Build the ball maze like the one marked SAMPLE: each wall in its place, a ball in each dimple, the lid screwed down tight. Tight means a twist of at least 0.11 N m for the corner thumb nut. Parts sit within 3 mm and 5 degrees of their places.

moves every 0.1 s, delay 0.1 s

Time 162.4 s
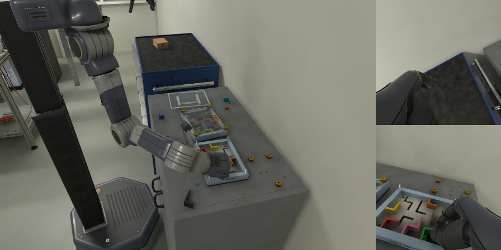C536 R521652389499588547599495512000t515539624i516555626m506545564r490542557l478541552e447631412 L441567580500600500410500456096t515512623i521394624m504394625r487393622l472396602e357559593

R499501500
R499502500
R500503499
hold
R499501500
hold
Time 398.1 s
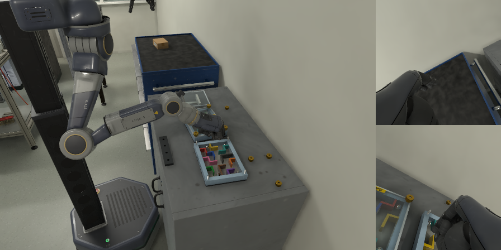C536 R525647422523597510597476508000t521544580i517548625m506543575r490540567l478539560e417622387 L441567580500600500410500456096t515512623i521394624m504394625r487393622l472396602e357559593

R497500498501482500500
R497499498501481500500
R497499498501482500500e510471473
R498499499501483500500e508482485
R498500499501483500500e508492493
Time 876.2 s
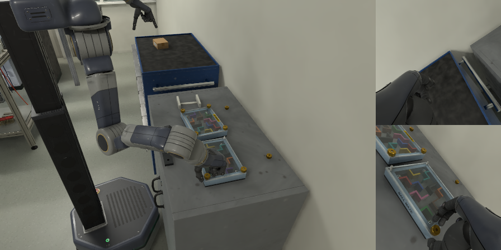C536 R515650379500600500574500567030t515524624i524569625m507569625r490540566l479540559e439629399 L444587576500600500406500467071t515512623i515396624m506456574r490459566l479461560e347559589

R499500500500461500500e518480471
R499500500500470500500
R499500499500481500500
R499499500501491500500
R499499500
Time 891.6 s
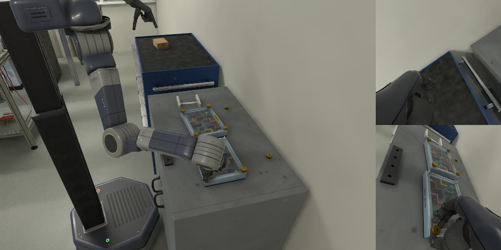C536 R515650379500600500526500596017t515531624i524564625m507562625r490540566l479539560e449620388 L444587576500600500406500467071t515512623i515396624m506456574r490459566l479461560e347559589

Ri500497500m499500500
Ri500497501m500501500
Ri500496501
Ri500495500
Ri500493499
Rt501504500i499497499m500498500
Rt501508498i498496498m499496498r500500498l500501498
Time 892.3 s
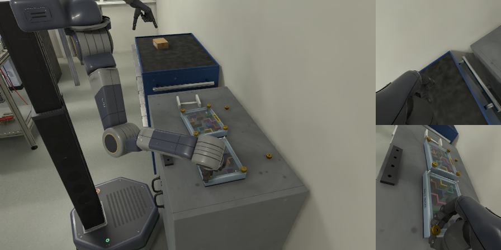C536 R515650379500600500526500596015t515530624i525558626m507562625r490540566l479539560e449620388 L444587576500600500406500467071t515512623i515396624m506456574r490459566l479461560e347559589

Rt501507499m500497499r500500497l501500497
Rt500507498i499495498m500497499l501500497
Rt501508498i499494498m500496499r500500497l501500498
Rt501509498i499493498r500500497l500500498
Rm500495498l500500498
R499499499500505499500t501509497r500500497l500501498
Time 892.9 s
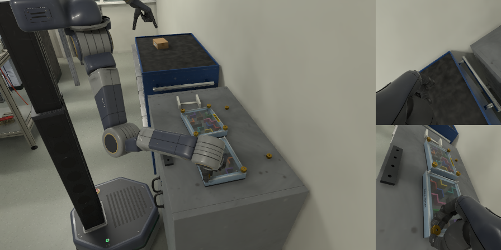C536 R515650379500600500526500596012t515532624i524558625m506560625r490540561l479539555e449620388 L444587576500600500406500467071t515512623i515396624m506456574r490459566l479461560e347559589

R499499499500511499500l501501498
R499500500500518500500r500501497l500501498
R499499499500523500500
R499499499500525500500
R499500499500526500500r499501499l500501499e485511516
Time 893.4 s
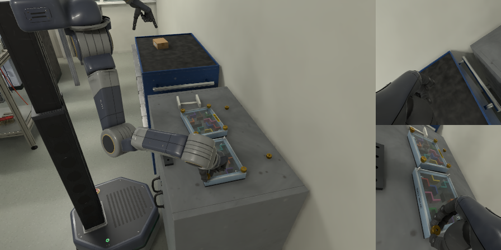C536 R515650379500600500549500587012t514532624i524558626m507560625r490541558l479541553e445624393 L444587576500600500406500467071t515512623i515396624m506456574r490459566l479461560e347559589

R499500499500526500500
R499499499500526500500
R499499499500526500500r500501499l500500499
R499500499500526500500
R499500499499525500500
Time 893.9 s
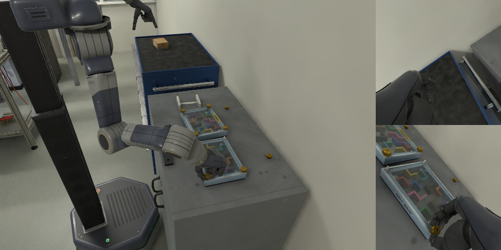C536 R515650379500600500588500548012t514532624i524558626m507560625r490542556l478542551e438631405 L444587576500600500406500467071t515512623i515396624m506456574r490459566l479461560e347558589

R499499499499525500500
R499499499500526500500
R499500499500526500500
R499500499500525500500
R499499499500525500500
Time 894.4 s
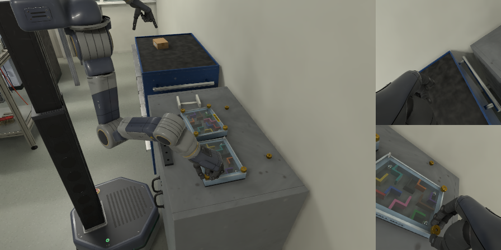C536 R515650379500600500600500501012t514532624i524558626m507560625r490542556l478541551e433634416 L444587576500600500406500467071t515512623i515396624m506456574r490459566l479461560e347558589

R499499499500526500500
R499499500499526500500
R499499500499526500500
R499500500500526500500
R499500500500525500500
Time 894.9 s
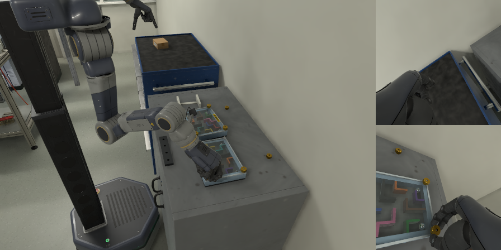C536 R515650379500600500588500453012t514532624i524558626m507560625r490542556l478541551e430635422 L444587576500600500406500467071t515512623i515396624m506456574r490459566l479461560e347558589

R499500500500525500500
R499500499500526500500
R499500499500526500500
R499500500500526500500
R499500500500526500500e512498488
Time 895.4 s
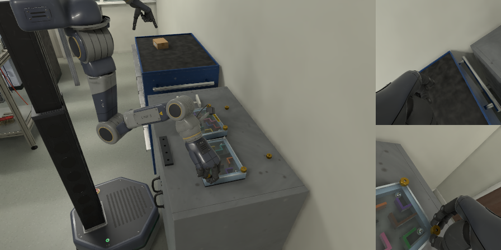C536 R515650379500600500560500420012t514532624i524558626m507560625r490542556l478541551e432635421 L444587576500600500406500467071t515512623i515396624m506456574r490459566l479461560e347558589

R499500499501526500500
R499500499501526500500
R499500500500526500500
R499500500500525500500
R499500500501521500500
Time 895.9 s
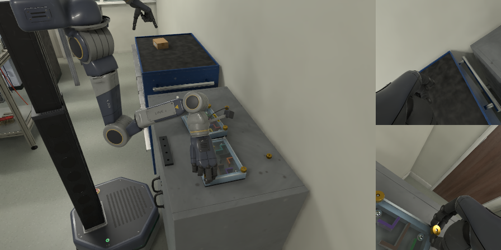C536 R515650379500600499510499401012t514532624i524558626m507560625r490542556l478541551e442633415 L444587576500600500406500467071t515512623i515396624m506456574r490459566l479461560e347559589

R499499500501515500500
R499499500500508500500
hold
Rt503509498r500501500
hold
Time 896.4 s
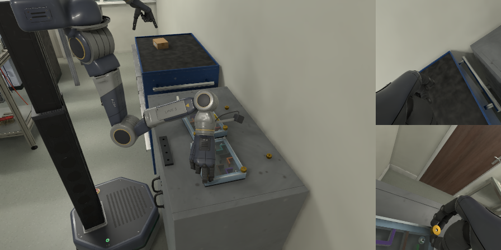C536 R515650379500600500491500400012t514532624i524558626m507560625r490542556l478541551e446632414 L444587576500600500406500467071t515512623i515396624m506456574r490459566l479461560e347559589

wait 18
Rt501505499i499497499m499498499
Rt500501500i500499500m500499500
Rt500498500i500501500m500502500
Rt500497500i500503500m501503500
Rt500496500i500504500m500504500
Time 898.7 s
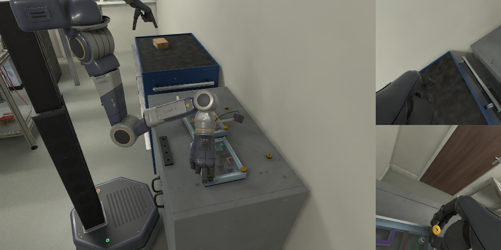C536 R515650379500600500491500400014t515530624i525559626m506561625r490543556l478541551e446632414 L444587576500600500406500467071t515512623i515396624m506456574r490459566l479461560e347559589

Rt500494500i500510499m500507500r500499502l500499501
R499500499t500496500r500500504l501497503
Ri499505500r500499504l501498505
Rr500497504
Rr500498504
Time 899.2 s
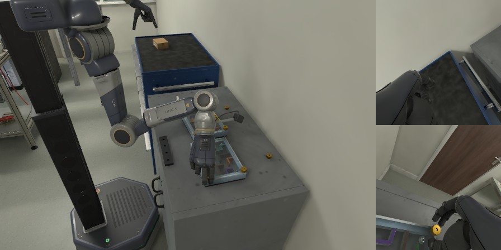C536 R515650379500600500491500400029t514525624i524570625m507569625r490542560l479539554e446632414 L444587576500600500406500467071t515512623i515396624m506456574r490459566l479461560e347559589

Rr500499505l500501503
hold
Rl500500502
Rr500500501l500500501
hold
Rl501500501
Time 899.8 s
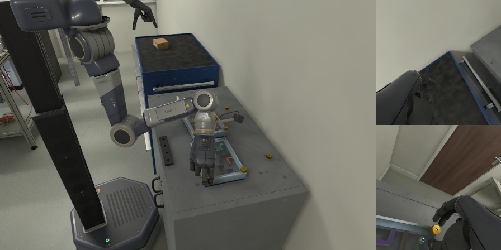C536 R515650379500600500491500400030t514524624i524569626m507569625r490540566l478540559e446632414 L444587576500600500406500467071t515512623i515396624m506456574r490459566l479461560e347559589

hold
R499499500500495500500
R499499499500487500500
R499500499500472500500
R499500499501458500500
R499499500500454500500
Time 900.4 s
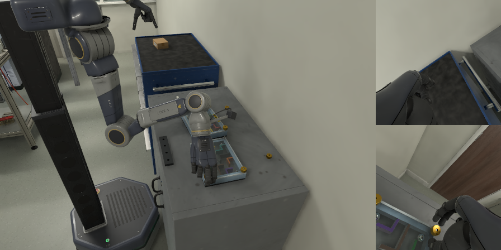C536 R515650379499600500522500403030t514524624i524569626m507569625r490540566l479539559e441633415 L445587576500600500406500467071t515512623i515396624m506456574r490459566l479461560e347559589

R499499500500455499500
R499500499500456499500
R500500498500457499500
R500500499500457500500
R499500499500457500500e503498486
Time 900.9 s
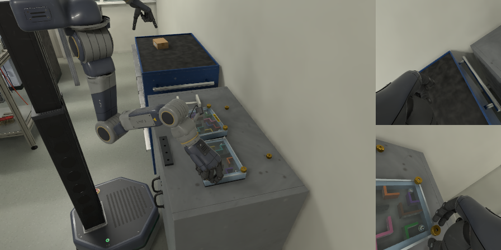C536 R515650380500600500588500452030t514524624i524569626m507569625r490540566l479539559e431635422 L444587576500600500406500467071t515512623i515396624m506456574r490459566l479461560e347559589

R499499499500457499500
R499499499500457499500
R499500499500456500500
R499500499500456500500
R499500499501457500500
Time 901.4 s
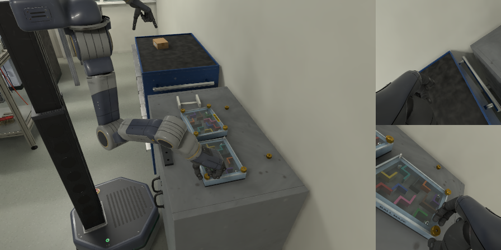C536 R515650379500600499592500540030t514524624i524569626m507569625r490540566l479539559e437631407 L444587576500600500406500467071t515512623i515396624m506456574r490459566l479461560e347559589

R499500499501457500500
R499500499500457500500e518481464
R499499500500458500500
R498499499500465500500
R499499500500475500500
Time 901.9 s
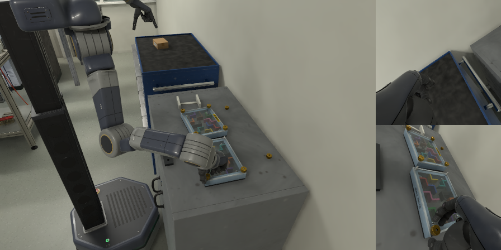C536 R515650379500600500543500590030t514524624i524569626m507569625r490540566l479539559e445624392 L444587576500600500406500467071t515512623i515396624m506456574r490459566l479461560e347559589

R499500500500486500500
hold
hold
hold
hold
hold
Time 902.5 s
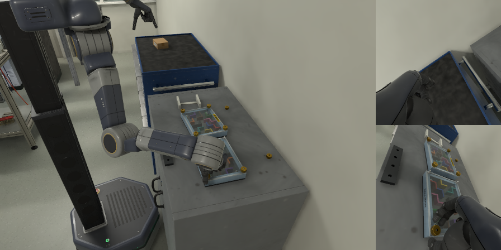C536 R515650379500600500526500596030t514524624i524569626m507569625r490540566l479539559e449620388 L444587576500600500406500467071t515512623i515396624m506456574r490459566l479461560e347559589

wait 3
Rt501505500i500494500m500496500
hold
Ri500494499m500496500
Rt500504500i500494499m500495500
Ri500495500
Rt500503500m500495500
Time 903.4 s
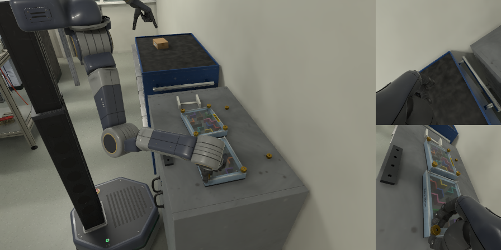C536 R515650379500600500526500596018t515530624i524562625m507564625r490540566l479539559e449620388 L444587576500600500406500467071t515512623i515396624m506456574r490459566l479461560e347559589

Rt500499500i500502500m500495500
Rt500501500i500498500m500499500
Rt500507498i499495498m499498498r500500499l500500499
Rt501509498r500500497l500500497
Rt500507498i499496499
Rt500508498i499496499m500497499r500500497l500500497
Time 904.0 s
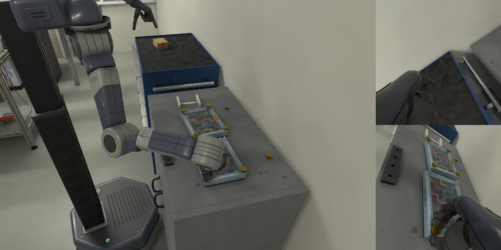C536 R515650379500600500526500596013t515532624i524560625m506560625r490540564l479540557e449620388 L444587576500600500406500467071t515512623i515396624m506456574r490459566l479461560e347559589

Rt501509498i499494499m500496499r500500497
Ri499494498r500500497l501501498
Rt501510497i499493498r500500497l501501498
Rm500496498r500500497l500501498
Rl500500498
Rt500510497r500501498l500500498
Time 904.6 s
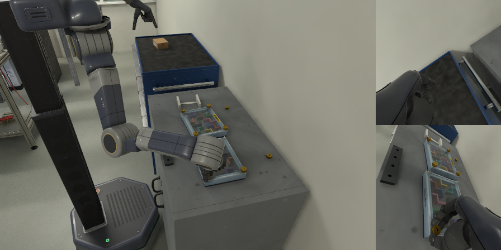C536 R515650379500600500526500596012t515532624i524559626m506560625r490540559l479541553e449620388 L444587576500600500406500467071t515512623i515396624m506456574r490459566l479461560e347559589

Rl500501498
Rr500501499
hold
R500499500500503500500t500511497m500495499r499501499
R500499500500508500500i499493498
R499500499500515500500t500512496m500495498r499501499
R499500500500521500500t501513496i498492497r500501499
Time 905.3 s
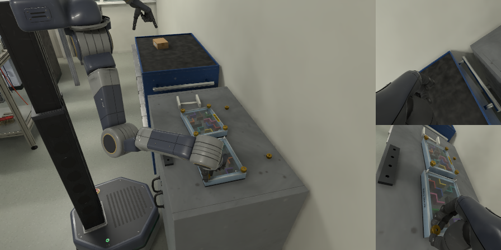C536 R515650379500600500535500594012t515532624i524559626m506560625r490542557l478542551e447622390 L444587576500600500406500467071t515512623i515396624m506456574r490459566l479461560e347559589

R499499500500524500500m500494497
R499499499500526499500r500501499
R500499499500526499500t502509498i499495499m500496499
R500499499500526500500
R499500499500526500500i499494498
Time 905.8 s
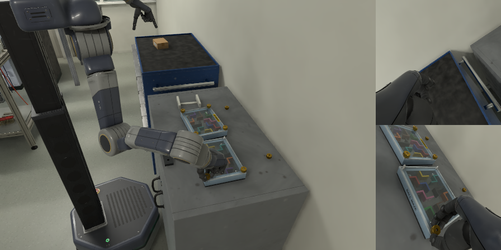C536 R515650379500600500570500571012t514532624i524559626m507560625r490543556l478542551e442627398 L444587576500600500406500467071t515512623i515396624m506456574r490459566l479461560e347559589

R499500500500526500500t502509497
R499500500500525500500
R499500500500525500500
R499500499499525500500
R499500499499526500500
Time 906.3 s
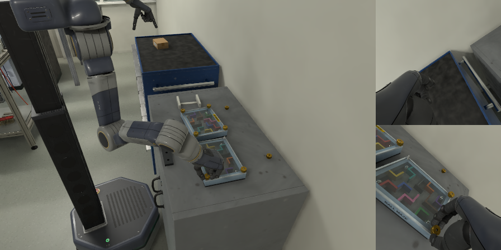C536 R515650379500600500596500529012t514532624i524559625m507560625r490543556l478542551e436632409 L444587576500600500406500467071t515512623i515396624m506456574r490459566l479461560e347558589

R499500500500526500500
R499500500500525500500
R499500499500525500500
R499499499500526500500
R499499500500526500500t503509498m500496498
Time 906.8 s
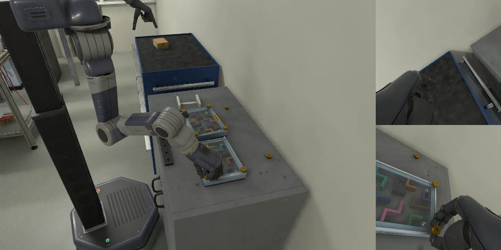C536 R515650379500600500597500476012t514532624i524559626m507560625r490543556l478542551e431635420 L444587576500600500406500467071t515512623i515396624m506456574r490459566l479461560e347559589

R499500499500526500500
R499499499500526500500
R499499499500526500500
R499500499500526500500
R499499499500526500500e505499491
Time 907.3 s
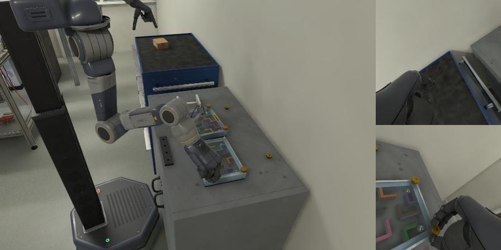C536 R515650379500600500577500436012t515532624i524559626m507560625r490543556l478542551e430635422 L444587576500600500406500467071t515512623i515396624m506456574r490459566l479461560e347559589

R499499499500526500500
R499500499500526500500
R500500500500526500500
R499499500501526500500
R499500499501525500500
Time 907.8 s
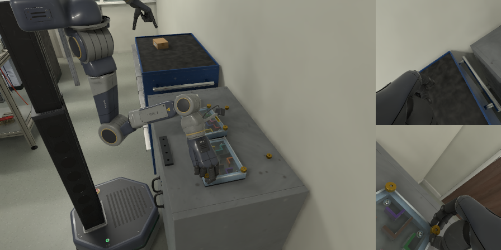C536 R515650379500600499537499407012t515532624i524559626m507560625r490543556l478542551e435634418 L444587576500600500406500467071t515512623i515396624m506456574r490459566l479461560e347559589

R499500499500525500500
R499499500500523500500
R499499500500518501500
R499499500500511501500
hold
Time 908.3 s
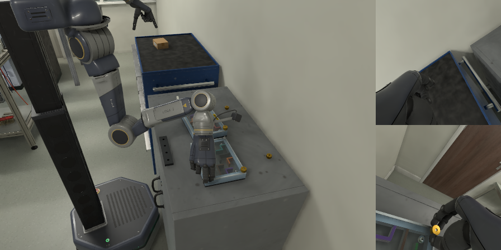C536 R515650379500600499495499400012t515532624i524559625m507560625r490543556l478542551e445632413 L444587576500600500406500467071t515512623i515396624m506456574r490459566l479461560e347559589

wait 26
Rt502507498i499496499m499498499
Rt501502500i500499500m500499500
Rt500499500i500501500m500501500
Rt500497500i500502500m501502500
Rt500496500i500503500m500503500
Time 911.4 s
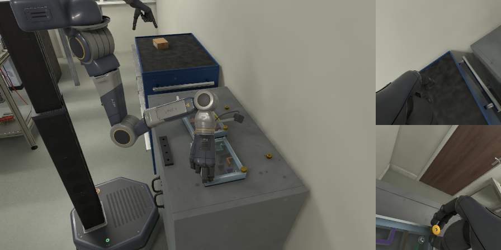C536 R515650379499600500491499400015t515531624i525561626m507561625r490543556l478542551e446631413 L444587576500600500406500467071t515512623i515396624m506456574r490459566l479461560e347559589

Rt500496500i500505500m500505500r500500501
Rt500495500i499508500m500507500r500499502l500499501
Rr500498506l501498505
Rm500503500r500499504l500499504
Rl500499503
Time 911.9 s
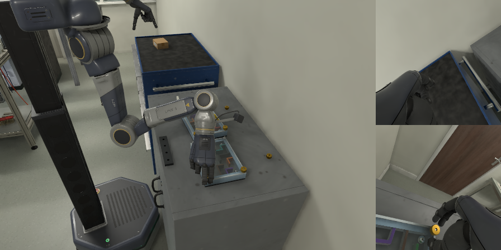C536 R515650379499600500491499400029t515525624i524569626m507569625r490541560l479540554e446631413 L444587576500600500406500467071t515512623i515396624m506456574r490459566l479461560e347559589

Rr500498503l501498503
Rr500498504
Rl501499502
Rr500500502l500500501
hold
Rr500501501l500501501
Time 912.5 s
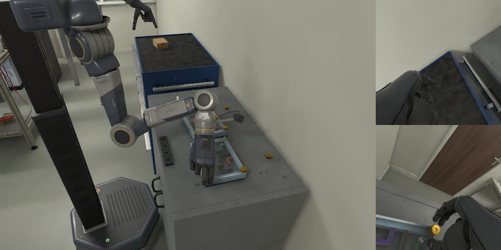C536 R515650379499600500491499400030t515524624i524570626m507569625r490539565l479538558e446631413 L444587576500600500406500467071t515512623i515396624m506456574r490459566l479461560e347559589

Rr500501501
R499500499501498500500l500501501
R499500499501493500500
R499500500500483499500
R499500500500466499500
R499500500500455500500
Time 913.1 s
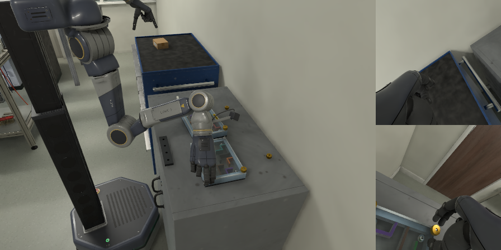C536 R515650380500600500512500401030t515524624i524570626m507569625r490540566l479539559e443632414 L445587576500600500406500467071t515512623i515396624m506456574r490459566l479461560e347559589

R499499499500454500500
R500499499500455499500
R500500499500456499500
R500500499500457499500
R499500499500457499500
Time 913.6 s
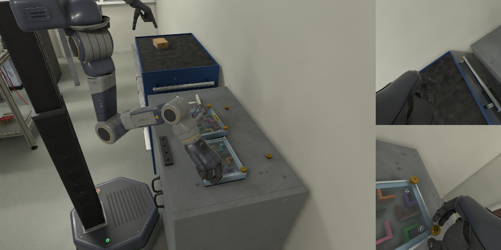C536 R515650380499600500583501444030t515524624i524570626m507569625r490540566l479539559e431635421 L444587576500600500406500467071t515512623i515396624m506456574r490459566l479461560e347559589

R499500499500457500500e505498483
R499499499500457500500e508496475
R499500499500456500500e511494471
R499500499501456500500e513491468
R499500499501457500500e515489465
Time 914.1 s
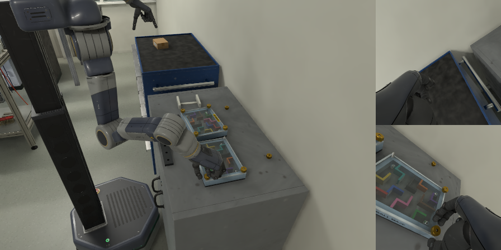C536 R515650380500600500595501530030t515524624i524570626m507569625r490540566l479539559e436632408 L444587576500600500406500467071t515512623i515396624m506456574r490459566l479461560e347559589

R499500499500457500500
R499500499500457500500
R499499500501457500500
R499499499501460500500
R499499499500468500500
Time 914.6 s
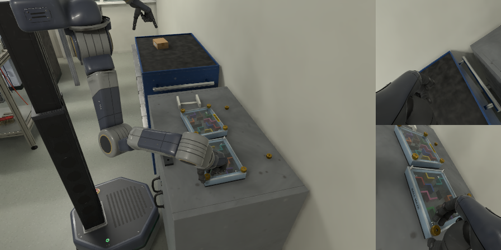C536 R515650379500600500550500586030t515524624i524570626m507569625r490540566l479539559e443625394 L444587576500600500406500467071t515512623i515396624m506456574r490459566l479461560e347559589

R499499499500479500500
R499499500500491500500
hold
hold
R499500500500500500500
R499500500
